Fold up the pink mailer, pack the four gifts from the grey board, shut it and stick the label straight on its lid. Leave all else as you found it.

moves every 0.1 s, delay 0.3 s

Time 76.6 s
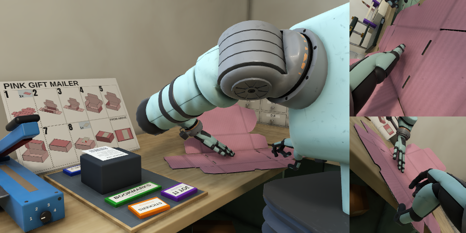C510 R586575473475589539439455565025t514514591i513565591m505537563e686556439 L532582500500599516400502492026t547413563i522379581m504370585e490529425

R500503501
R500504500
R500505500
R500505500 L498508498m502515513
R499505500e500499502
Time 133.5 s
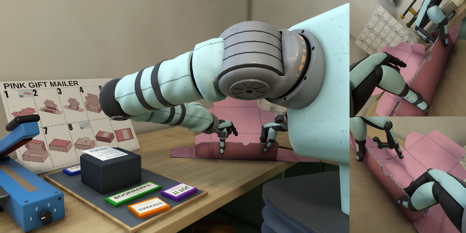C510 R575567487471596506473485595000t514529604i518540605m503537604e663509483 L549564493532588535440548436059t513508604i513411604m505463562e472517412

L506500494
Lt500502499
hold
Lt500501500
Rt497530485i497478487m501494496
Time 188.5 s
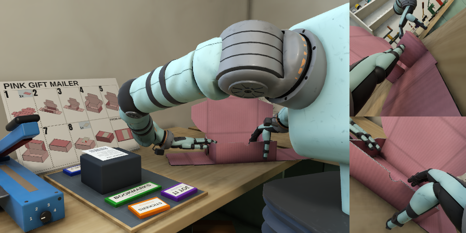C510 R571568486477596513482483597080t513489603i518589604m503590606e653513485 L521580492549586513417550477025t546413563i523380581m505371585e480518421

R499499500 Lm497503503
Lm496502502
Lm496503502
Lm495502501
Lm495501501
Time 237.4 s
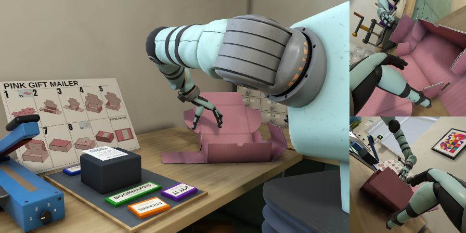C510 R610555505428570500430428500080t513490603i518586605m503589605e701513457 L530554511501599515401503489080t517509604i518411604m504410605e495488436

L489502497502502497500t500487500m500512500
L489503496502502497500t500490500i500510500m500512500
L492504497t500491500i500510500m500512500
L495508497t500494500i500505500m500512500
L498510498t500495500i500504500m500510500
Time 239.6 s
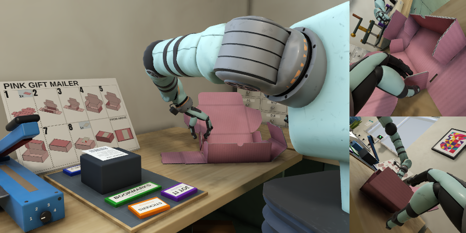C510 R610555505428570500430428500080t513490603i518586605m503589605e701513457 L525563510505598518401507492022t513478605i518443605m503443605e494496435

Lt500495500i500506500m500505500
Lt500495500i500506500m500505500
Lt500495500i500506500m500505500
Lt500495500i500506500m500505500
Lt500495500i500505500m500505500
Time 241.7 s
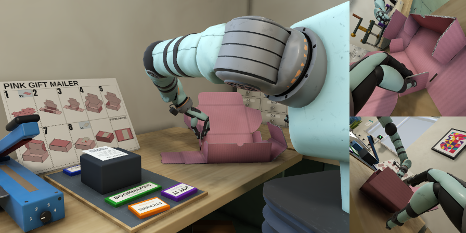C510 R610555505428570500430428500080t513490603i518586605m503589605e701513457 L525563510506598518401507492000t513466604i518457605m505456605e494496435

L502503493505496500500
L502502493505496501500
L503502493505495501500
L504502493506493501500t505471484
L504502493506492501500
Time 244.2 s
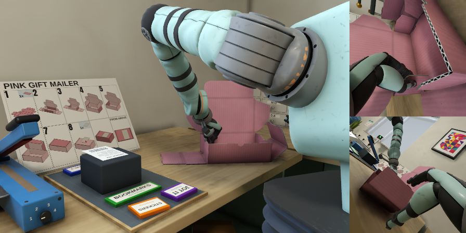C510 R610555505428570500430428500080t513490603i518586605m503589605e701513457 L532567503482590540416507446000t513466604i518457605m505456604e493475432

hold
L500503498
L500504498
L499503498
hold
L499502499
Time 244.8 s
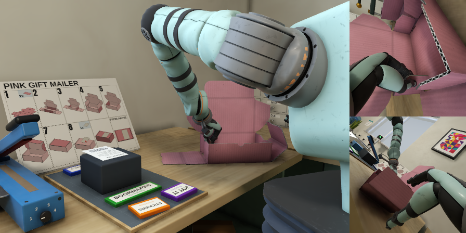C510 R610555505428570500430428500080t513490603i518586605m503589605e701513457 L532568503482590540416507446000t513466604i518457605m505456604e493476432

hold
L499503499
hold
hold
hold
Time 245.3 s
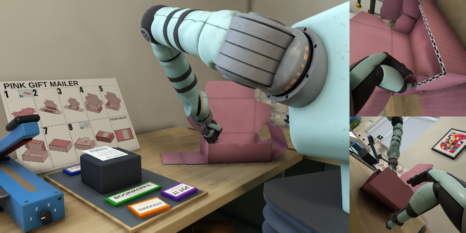C510 R610555505428570500430428500080t513490603i518586605m503589605e701513457 L532568503482590540416507446000t513466604i518457605m505456604e493476432

hold
L499503500
hold
hold
R498499499
R493500498501499501500
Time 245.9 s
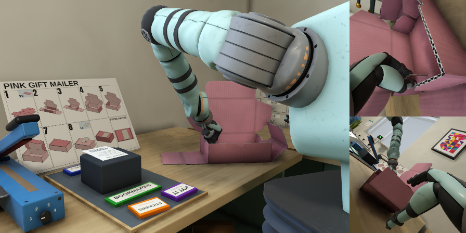C510 R610555505428570500430428500080t513490603i518586605m503589605e701513457 L532569503482590540416507446000t514466604i518457605m505456604e493476432

R488502498502499503500
R486503498502499504500
R485503498502499503500 L498503500t507471483i497522488m499508496
R485503498502500503500
R485502498502500504500
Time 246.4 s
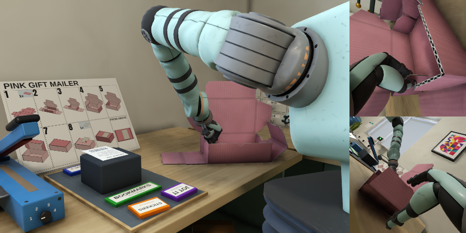C510 R606557504426567500433426497080t513490603i518586605m503589605e699517458 L532569503482590540416507446000t514466604i518457605m505456604e493476432

R485502498502499504500 Lt507471484m500507497
R485502498502499503500
R485502498502500502500
R485502497500500502500 L499503499
R485502496500500502500
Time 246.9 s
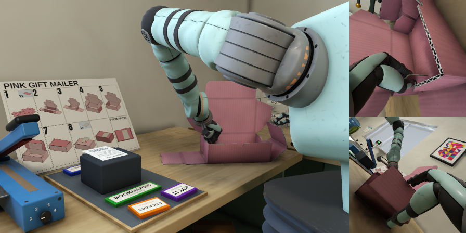C510 R598558504421562502438421494080t513490603i518586605m503589605e695524460 L532569503482590540416507446000t514466604i518457606m504456604e493477432

R486502496500500502500i500504499
R487500496i500505498
R488499497i500505498
R488499498
R489499499i500504499
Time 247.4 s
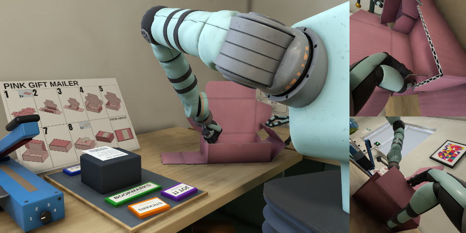C510 R590560502419559502441419493080t513490603i518587605m503589605e691529461 L532569503482590540416507446000t514466604i518457606m504456604e493476432

R489498499
R490498499500500499500i501504498
R490498499i501500500
R490497498500500498500i500499501
R490495498501500497500
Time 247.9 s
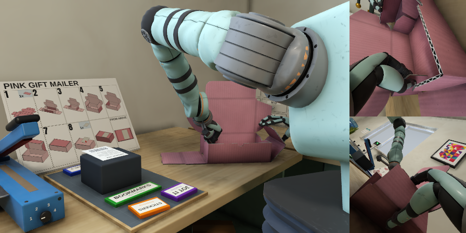C510 R584560502419559502441420493080t513489603i518591603m503589605e688530463 L532569503482590540416507446000t514466604i518457606m504456604e493476432

R490493498501500497500
R494495498500500498500i500499500
R498497499
hold
Rt500502501
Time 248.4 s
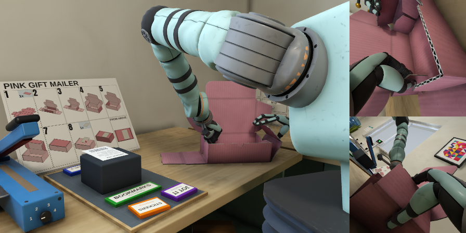C510 R580558501422562502438422493080t513488603i518588605m503590605e686529465 L532569503482590540416507446000t514466604i518457606m504456604e493476432

R499498500500501499500i500501500m500497500
R497498499500500498500t500508502i500498500m500498500
R494497498501500497500t500520504i500489502m500493501
R493497498501500497500t501533504i499481503m500490501
R493496499500500497500t500529504i499484503m500492501
R495497499500500498500t500525503i500488501m500494500 L499503499i497524487m500506498
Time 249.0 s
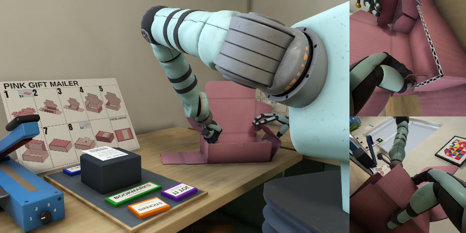C510 R580558501423564502436423493080t513490603i518585605m503588605e686527466 L532569503482590540416507446000t514466604i518457606m504456604e493476432

Rt500519503i500492500m500499499
Rt501518503i500493500
Rt500514503i500497500m500503500
Rt500511502i500499500m500503500
Rt500508502i500501500m500504500
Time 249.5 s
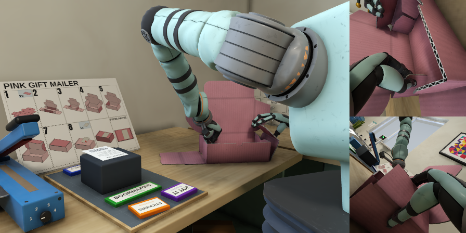C510 R578558501426567503433426493074t513492604i518579606m503578606e685525468 L532569503482590540416507446000t514466604i518457606m503456604e493476432

R498499499500500499500t500515503i500497501m500501500
R497502499500499496500t500526503i500488501m500496500
R496505499501499493500t501538501i499479501m500490500
R496505499501500491500t501538501i499479501
R495504499501500491500t501539498i499479499m500492499
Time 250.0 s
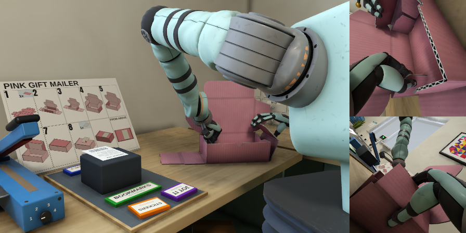C510 R578558501427569503431428493077t513492604i518581606m503582605e685523469 L532569503482590540416507446000t514466604i518457606m503456604e493476432

R494503499501499492500
R493502499501499492500m500498500
R493502499501500492500t502535498i500484500 Lt505471484i497524486m500504499
R493501499501500494500
hold
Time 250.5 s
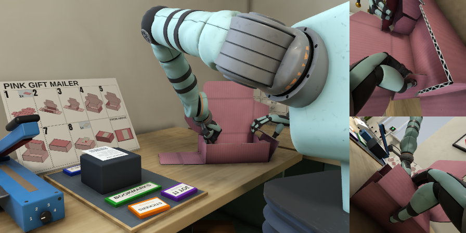C510 R577561501441580504420441491061t512498605i517573606m504570605e682513474 L532569503482590540416507446000t514466604i518457606m503457604e493477432

hold
hold
R499499499500499505500t501521500i499490500
R500498500499499510500t500503500i500498500
R501496500499499512500t500499500i500501500m500501500
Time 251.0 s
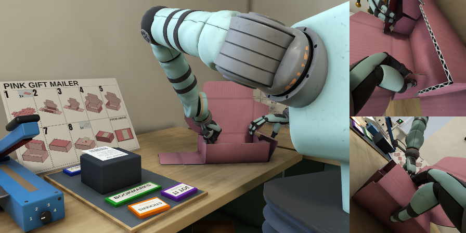C510 R576562501448585505415448491060t512499605i518574606m504570605e680509476 L532569503482590540416507446000t514466604i518457606m503457605e493477432

R502495500499499512500t500500501i500502500m500502500
R503495500499499511500t500501501i500502500m500503500
R505495500499500511500t500501501i500502501m500504500
R504495500499500511500t500498499i500507500m500511500
R503496500499500510500t500497499i500512498m500517500
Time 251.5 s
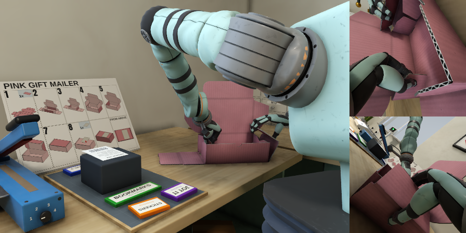C510 R577560501434575503425435491068t513493604i518577605m503571605e684520471 L532569503482590540416508446000t514466604i518456606m503457605e493476432

R503496500499500510500t500497499i500512497
R503495499499500510500i500506498
R499494498499500510500t500499500i500501500 Lt504472485i497525486
R494494498499500508500
R492496498
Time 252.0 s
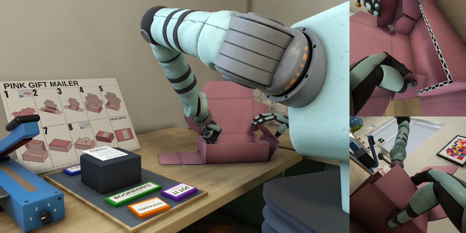C510 R579557501421561501439421493080t513489603i518590604m503588605e685530465 L532569503482590540416508446000t514466604i518456606m503457605e493476432

R492497498500500499500
R492498499501500497500t501503501
R492498498501500497500t501504502
Rt501506502
hold
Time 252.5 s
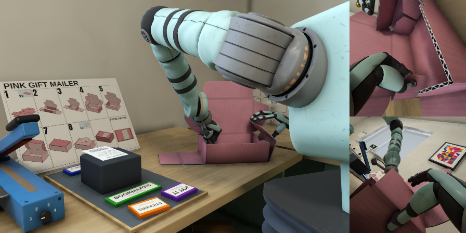C510 R576555501417556501445417493080t512486602i518590604m503590605e683532465 L532569503482590540416507446000t514466604i518456606m503457605e493476432

Rt501508503
hold
R498499499t500511503i500497501m500497500
R500501500500500502500t499504501i500492501m500492500
R501504500499500504500i500488501m500488500
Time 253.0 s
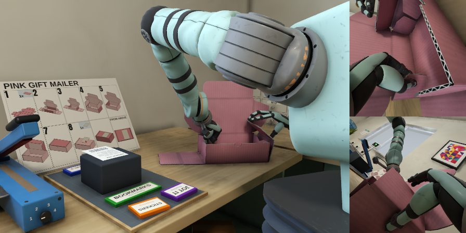C510 R575555501418557501443418493080t513486602i518590604m503590605e683531466 L532569503482590540416507446000t514466604i518456606m503457605e493476432

R500505500500500502500t499501500i500487500m500488500
R498506500501500499500t499505501i500495500m500497500
R498505499500499495500t500513503i499499501m500502500
R498505498501500492500
R497503498502500489500t500514502i500497501m500499500
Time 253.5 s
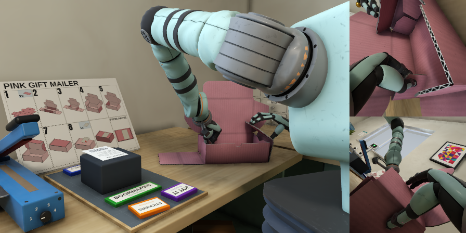C510 R575557501417555501445417493075t513489603i518577605m503577605e682534465 L532569503482590540416508446000t514466604i518456606m503457605e493476432

R495501498501500487500i500495500
R494500498501500487500
R494500498502500487500
R494500499502500486500t501508501
R495501499502500486500
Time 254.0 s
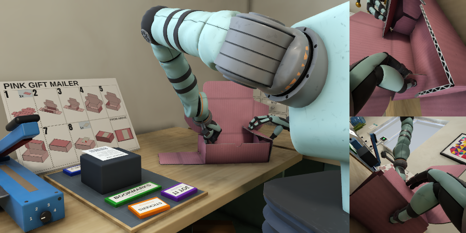C510 R575560500429570502430429491067t512498605i518577606m503578605e682523471 L532569503482590540416507446000t514466604i518456606m503457605e493476432

R495501499501500487500t501508500m500499500 Lt503472485i497525485
R495501499501500486500t500507500
R495501500502499486500i500499500
R495501500502500486500t500506500i500497500m500498500
R495501500501500486500t500506500
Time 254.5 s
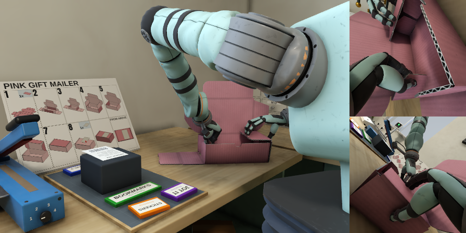C510 R573562500448586504415449490062t512501605i517575606m503577605e676506478 L532569503482590540416507446000t514466604i518457606m503457605e493476432

R496502500501500486500t499507500i500497500m500497500
R496502500502500487500t499507500
R496502500502500488500t499508500i500498500m500497500
R497501500501500492500
Rt499508500i500498500
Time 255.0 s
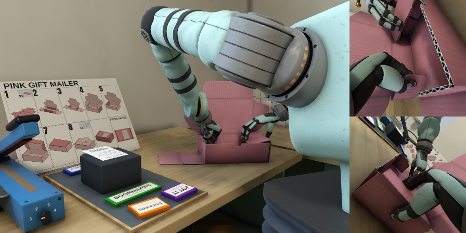C510 R572564500471596507405472488057t513504605i517572606m504575605e663488483 L532569503482590540416508446000t513466604i518457606m503457605e493476432

Rt499509500m500499500
Rt499510500i500498500
hold
R499500499500500499500
R500503500501500495500t498509500
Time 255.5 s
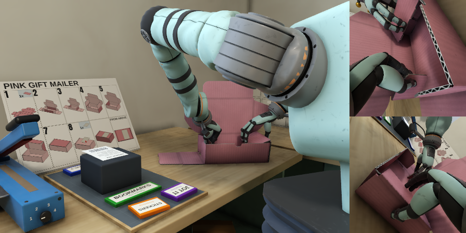C510 R572565501480598508403481488054t513504605i517570606m504572605e659483484 L532569503482590540416508446000t513466604i518457606m503457605e493476432

R502507500501500491500i500497500
R503508500501500491500t499505500i501498500
R504507500501500492500t500507499i500494499m500496499
R506505500501500494500i500494499
R507503500501500495500t502505500m500495500
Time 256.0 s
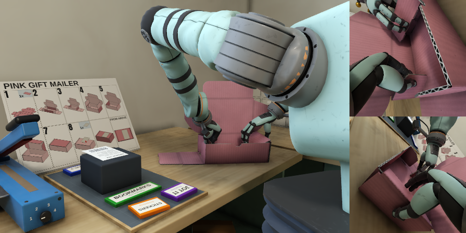C510 R573567501489599509401490488049t511509605i517570606m504572605e652478484 L532569503482590540416508446000t513466604i518457606m503457605e493476432

R507502500501500496500t501504500i500493500m500496500
R506501501500500497500t501504500i500493500m500496500 Lt503473486m501506497
Rm500496500
R500499499500500500500t500503500i500493500m500496500
Rt500503500i500493500
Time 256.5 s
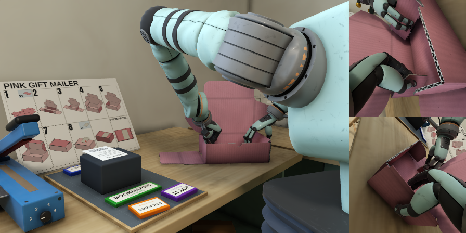C510 R576570501498599511401499488039t513516604i518568605m504568605e648475484 L532569503483590540416508446000t513466604i518457606m503456605e493476432

Rt500503500m500497500
R501499500t500503499i500493499m500496499
Rt500503500i500493499
Rt500503500i500493499m500496500
Rt500503500
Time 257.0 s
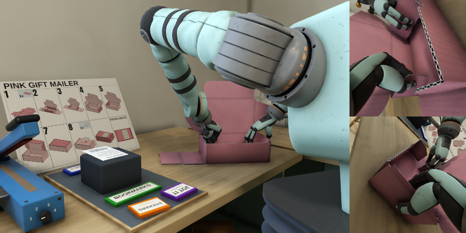C510 R576570501498599510401500488031t513520604i518564606m504564605e648474484 L532569503483590540416508446000t513466604i518457605m504457605e493476432

R502499499t500504499i500493499
R504500500t500506499i500492499m500496500
R505501500t501506499m500496499
R506500500t501507499i499492499m500496499
R505500500t501507498i499491498m500495498 Lt505472485i497524486m500507496
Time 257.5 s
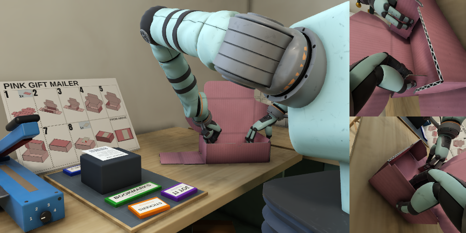C510 R576570501498599510401500488026t513522604i518562605m504561606e649475484 L532569503483590540416508446000t513466604i518457605m504457605e493476432

Rt501508498i499489498m500494499
Rt501509497i500488497m500494498
Ri500488497m500494498
Rt501510497i500488497m500494498 L500503500
Rt501511497i499488497
